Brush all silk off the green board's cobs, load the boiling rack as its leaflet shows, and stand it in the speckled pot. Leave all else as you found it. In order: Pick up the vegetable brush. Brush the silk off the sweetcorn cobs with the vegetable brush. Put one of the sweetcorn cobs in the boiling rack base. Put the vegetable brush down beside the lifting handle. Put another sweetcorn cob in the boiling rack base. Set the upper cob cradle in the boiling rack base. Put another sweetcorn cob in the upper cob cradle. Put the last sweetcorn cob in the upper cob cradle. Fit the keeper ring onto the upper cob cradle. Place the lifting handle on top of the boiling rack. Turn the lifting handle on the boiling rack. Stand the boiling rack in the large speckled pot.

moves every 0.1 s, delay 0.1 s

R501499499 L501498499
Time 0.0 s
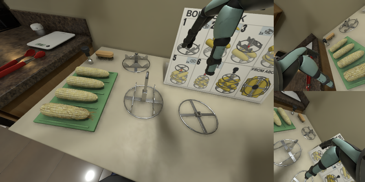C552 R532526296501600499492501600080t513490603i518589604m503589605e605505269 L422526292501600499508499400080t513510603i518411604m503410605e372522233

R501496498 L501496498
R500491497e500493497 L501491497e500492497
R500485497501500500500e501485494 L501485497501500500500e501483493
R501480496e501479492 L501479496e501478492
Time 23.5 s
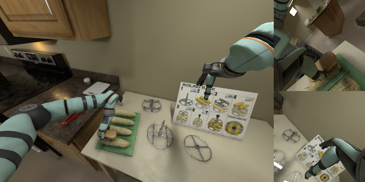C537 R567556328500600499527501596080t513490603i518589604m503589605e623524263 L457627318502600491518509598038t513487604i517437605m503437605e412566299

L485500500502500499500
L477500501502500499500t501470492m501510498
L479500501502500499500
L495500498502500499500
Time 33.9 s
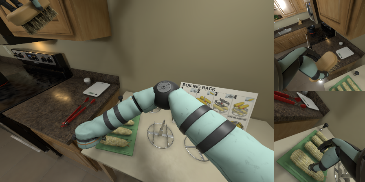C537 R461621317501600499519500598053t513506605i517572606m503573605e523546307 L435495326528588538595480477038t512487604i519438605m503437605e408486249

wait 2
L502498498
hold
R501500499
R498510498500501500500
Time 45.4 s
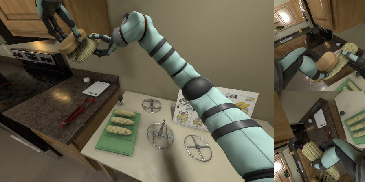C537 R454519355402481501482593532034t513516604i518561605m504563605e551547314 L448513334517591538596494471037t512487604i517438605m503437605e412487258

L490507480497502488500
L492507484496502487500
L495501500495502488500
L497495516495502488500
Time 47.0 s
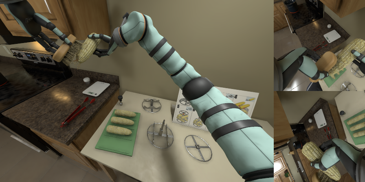C537 R454519355402481501482593532034t513516604i518561605m504563605e552547314 L442518331563574522577443470037t512487604i517438605m503437605e393500258

L498495512497503489500
L500494520497503489500
L502495518498503489500
L501500503498503489500
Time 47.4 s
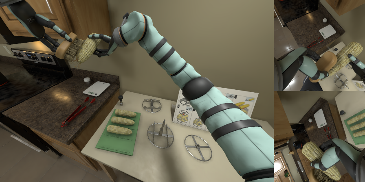C537 R454519355402481501483593532034t514516604i518561605m504562605e552547315 L442517336576563516564430469037t512487604i517438605m503437605e392504261

L498506486498503489500
L496508479498503489500
L496508482498503489500
L498503498498503489500
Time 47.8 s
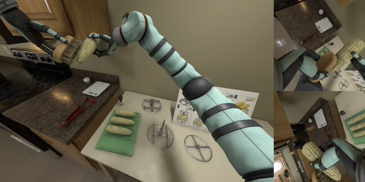C537 R454519354402481501482593532034t514515604i518561605m504562605e552547314 L441519331586549510550419469037t512487604i517438605m503437605e386509259

L500499515497503489500
L502498522497504489500
L502498518498504489500
L500503501498503489500
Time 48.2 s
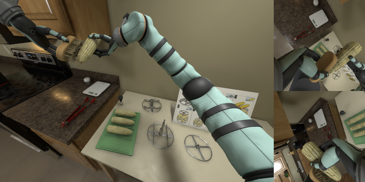C537 R455519355402481501482593532034t514515604i518561605m504562605e552547314 L441519337594534504533410470037t512487604i517438605m503437605e386513262

L498508485498503489500
L498509478499503489500
L499508483498503489500
L500504500498503489500
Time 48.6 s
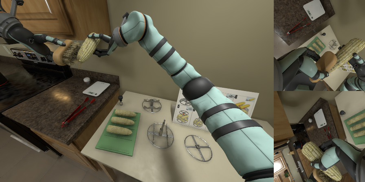C537 R454519354402481501482593532033t514515604i518561605m504562605e552547315 L440522332599517499516405472037t512487604i517437605m503437605e381519259

L502500516498504489500
L504499522497504489500
L504500518497503489500
L502503500498503489500
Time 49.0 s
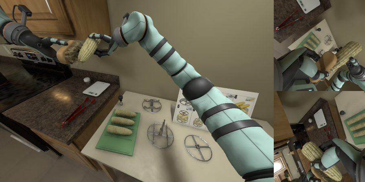C537 R455519355402481501482593532033t514515604i518561605m504562604e552547314 L440523339600500493498403475037t512487604i517438605m503437605e381522264

L501507484499503489500
L500509478499503489500
L501508482498504489500
L503504499498504489500
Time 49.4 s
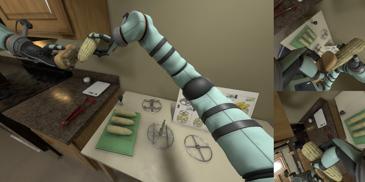C537 R454519354402481501482593532033t514515604i518561605m504562604e552547314 L440525334598484489482404478037t512487604i517437605m503437605e378528261

L504501516497504489500
L505499522497504490500
L505499518498504489500
L504503500498504489500
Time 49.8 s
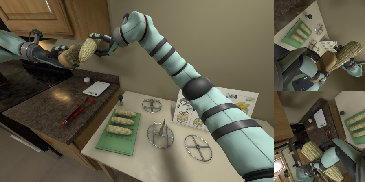C537 R455519355402481501482593532033t515515604i518561605m504562604e552547314 L441526339593468484465408483037t512487604i517437605m503437605e379532268

L503506483498503489500
L502507477498503489500
L502507482498504489500
Rt502540483m501484494 L505504499498504489500
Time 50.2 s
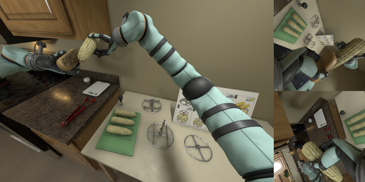C537 R454519354402481501482593532033t515515604i518561605m504562604e552547315 L441529334584450480447416489037t512487604i517438605m504437605e377538267

L507500516498504489500
L507499522498504490500
L507499517498504490500
L506501499498503489500
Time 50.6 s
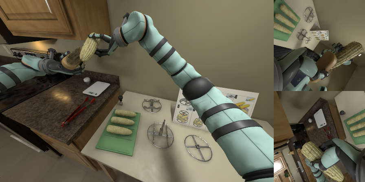C537 R455519355402481501482593532033t515515604i518561605m505562604e552547314 L442529340573436477434425496037t512487604i517438605m503437605e380544273

L505504482498503488500
L504505476497503488500
L504505481497503489500
L506502498497503489500
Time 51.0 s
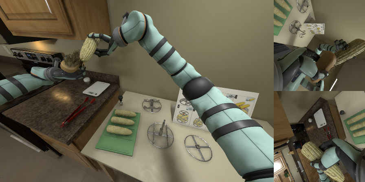C537 R454519354402481501482593532033t515515604i518561605m505562604e552547315 L443532335560423477421439502037t512487604i517438605m504437605e379550272

R502499501500501501500 L507500512498503490500
L506498510
hold
hold
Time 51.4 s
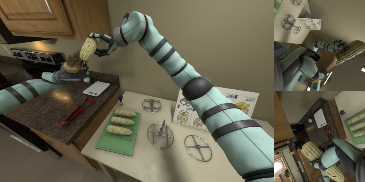C537 R455519355402481501482593531033t516515604i518561605m505561604e552547314 L445532337550416477415448506037t512487604i517438605m503437605e381555275

L501497496
L502498499500499498500
Rt500540483 L506499508499499493500
L510500512498498489500
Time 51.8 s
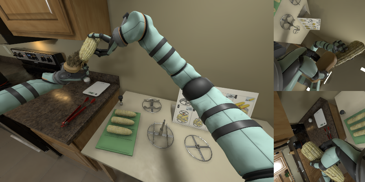C537 R454519354402481501482593532033t516515604i518561605m505561604e552547315 L445532338548415478413450505037t512487604i517438605m503437605e381555276

L512503499497497488500
L513504482498497487500
L513504475498498487500
L512503478498498488500
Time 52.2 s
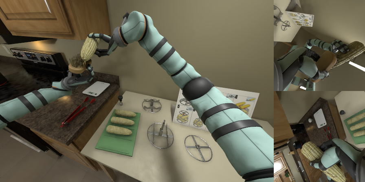C537 R454519354402481501482593531033t515515604i518561605m505561604e552547314 L448534336531407482405468503037t512488604i517438605m504437605e381562275

L510501494499497491500
L508498511499497494500
L506496520499499495500
L504495516500501496500
